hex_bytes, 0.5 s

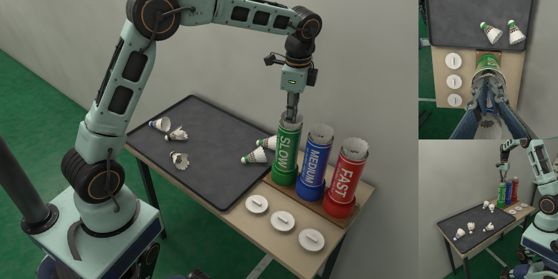R 199 587 743, 1 100 0, 42 0 91, 7. Camera 845, -4 66 75, 100 6 0

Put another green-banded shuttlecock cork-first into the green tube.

80B7FC85C800800800F03
